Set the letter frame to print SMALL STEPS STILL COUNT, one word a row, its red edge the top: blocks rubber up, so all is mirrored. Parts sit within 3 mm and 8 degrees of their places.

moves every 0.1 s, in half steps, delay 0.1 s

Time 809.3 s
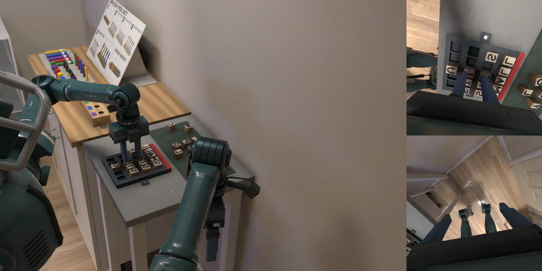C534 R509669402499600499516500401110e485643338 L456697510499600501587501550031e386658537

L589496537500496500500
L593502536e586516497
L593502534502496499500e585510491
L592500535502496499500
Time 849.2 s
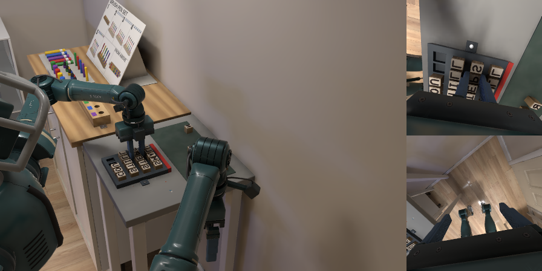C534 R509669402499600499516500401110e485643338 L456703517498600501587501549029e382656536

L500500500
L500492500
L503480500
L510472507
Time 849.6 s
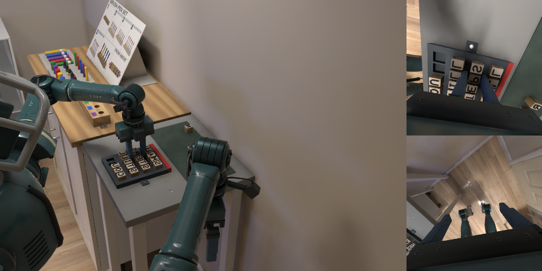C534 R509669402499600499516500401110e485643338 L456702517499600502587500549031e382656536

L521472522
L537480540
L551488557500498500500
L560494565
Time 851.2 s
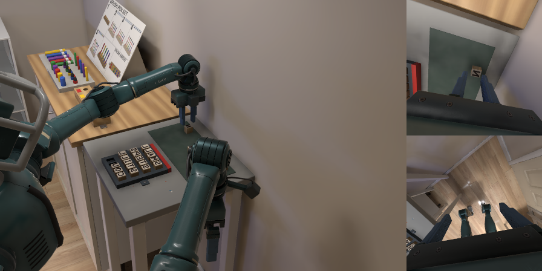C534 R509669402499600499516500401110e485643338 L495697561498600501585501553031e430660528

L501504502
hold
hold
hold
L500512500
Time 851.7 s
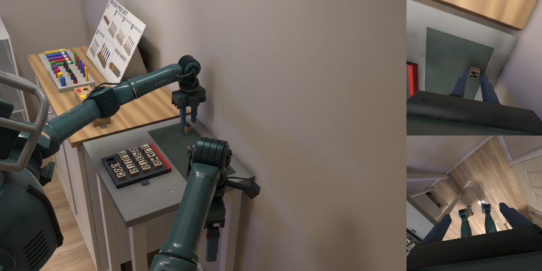C534 R509669402499600499516500401110e485643338 L496698561498600501584501554031e429660528

L503524500500502500500
L503526500
L500522497
L499512498
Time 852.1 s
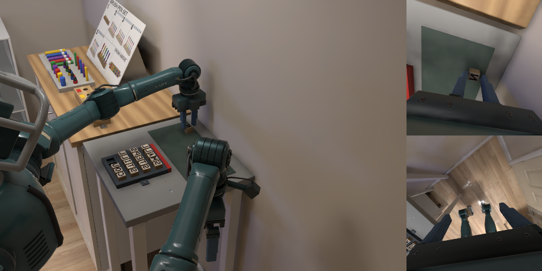C534 R509669402499600499516500401110e485643338 L496703561498600501585501553031e429662528

hold
hold
L500500500
L500500500500500500483
hold
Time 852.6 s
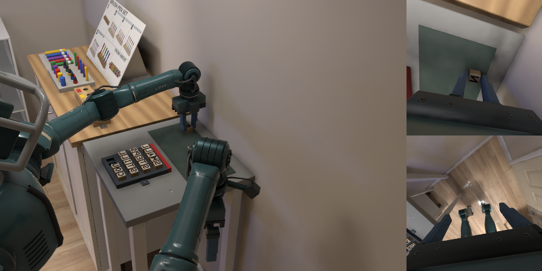C534 R509669402499600499516500401110e485643338 L496704561498600501585501553031e429662528

hold
hold
L500496500
L501478502
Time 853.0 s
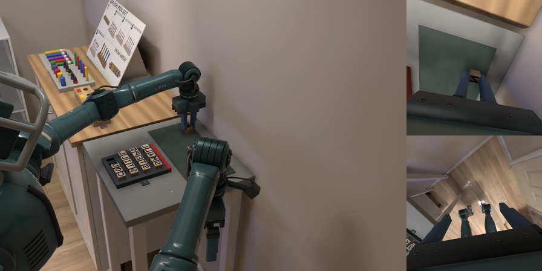C534 R509669402499600499516500401110e485643338 L496704561498600501585501553023e429662528

L499458498
L485454483
L468458469
L446474453
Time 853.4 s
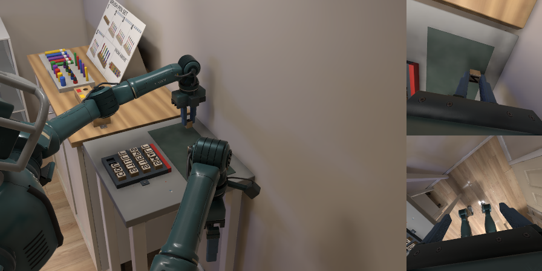C534 R509669402499600499516500401110e485643338 L495696559498600501585501553023e428660529

L431490436498502501500
L420498427
L419500425498502501500
L420500424
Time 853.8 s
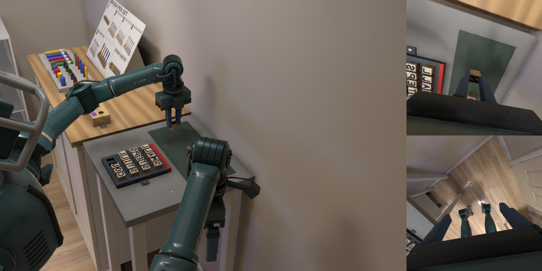C534 R509669402499600499516500401110e485643338 L479693545499600502585500552023e404661536

L422500423498502501500
L422502423
L419502425496502501500
L420500427496502501500
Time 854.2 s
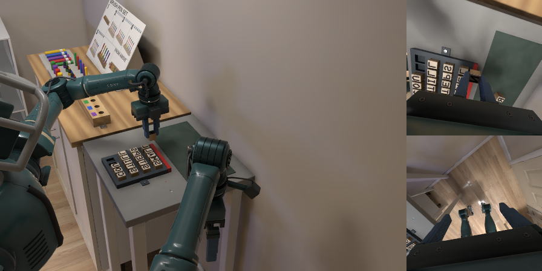C534 R509669402499600499516500401110e485643338 L462693528499600503586500551023e386657537

L421500429498502501500
L425500431498502501500
L427502434498502501500
L445508451e453490487
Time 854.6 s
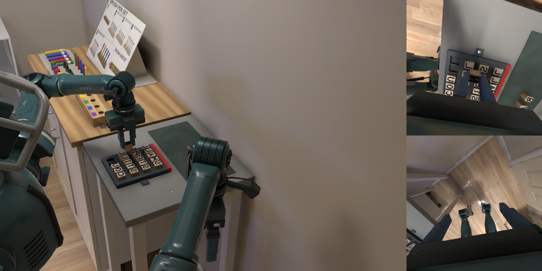C534 R509669402499600499516500401110e485643338 L445693513499600502587500550023e371652534

L465514469e469496491
L484520485e482502496
L494522495e490498497
L499514498
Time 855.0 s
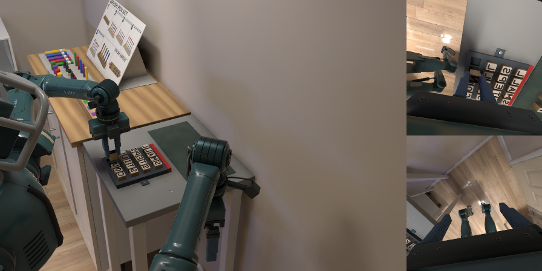C534 R509669402499600499516500401110e485643338 L438696507499600502587500549023e367652533

L500504500
hold
hold
L502508499
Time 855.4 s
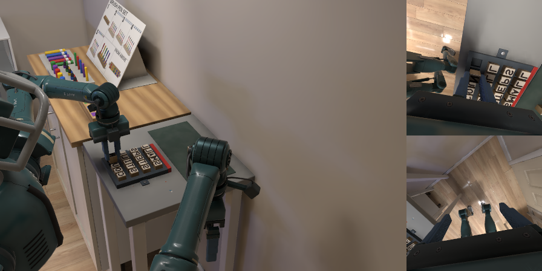C534 R509669402499600499516500401110e485643338 L438697507498600502587501549023e366652532

L502516499500502500500
L502518499
L500516500
L500514500
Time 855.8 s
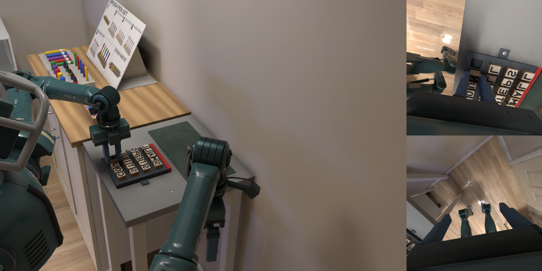C534 R509669402499600499516500401110e485643338 L439700507498600501587501549023e367652533

L500516500
L500518500
L500508500
hold
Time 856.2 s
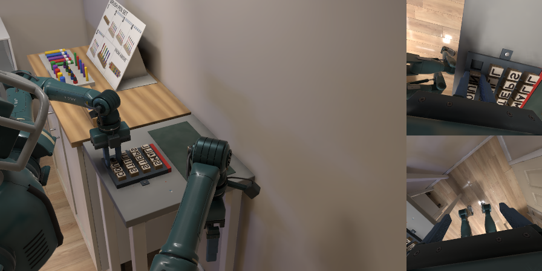C534 R509669402499600499516500401110e485643338 L438703507498600502587501549023e366651532

hold
L501502502500500500514
L501502502500500500508
hold
hold
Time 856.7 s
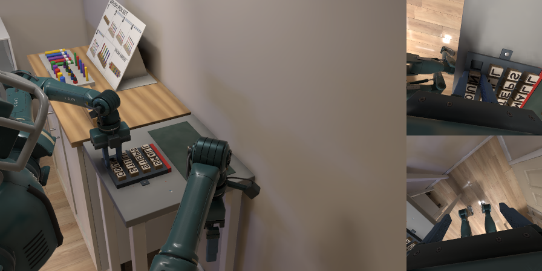C534 R509669402499600499516500401110e485643338 L439703507498600501587501549031e366651532

L500498500
L502486499
L506472498500498500500
L522468496500488500500
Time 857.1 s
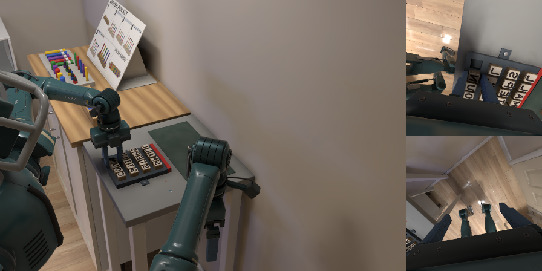C534 R509669402499600499516500401110e485643338 L439701507498600502587501549031e367651532

L545474494500474500500
L573482492500456500500
L593488489500442500500
L601494486500436500500
